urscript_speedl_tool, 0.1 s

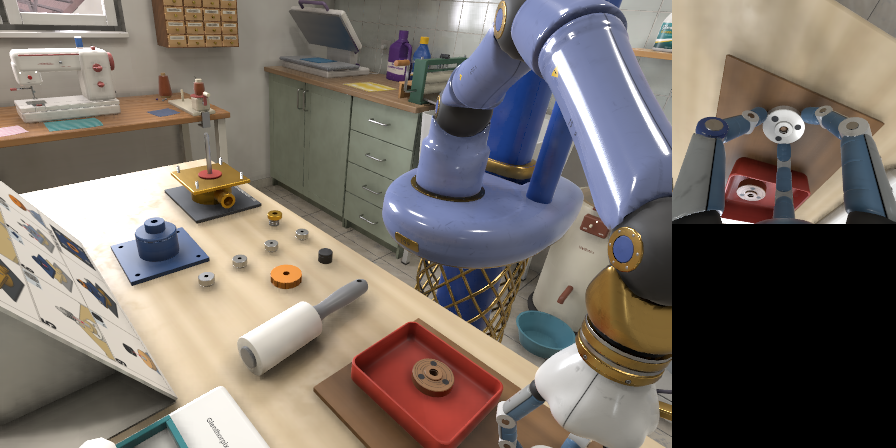R 240 387 235, 0 100 0, -82 0 -57, 46, tips 0 -31 147, 27 16 147, -28 16 147. Base. Camera 410, 3 48 88, 100 -6 0

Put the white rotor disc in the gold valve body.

speedl(in_tool([0.000, 0.000, 0.000, 0.00, 0.00, 0.00]), a=5)
rq_move(204)
set_thumb([0.000, 0.053, -0.022])
set_index([-0.064, -0.041, -0.040])
set_middle([0.063, -0.039, -0.034])
set_base([0.000, 0.000, 0.00])
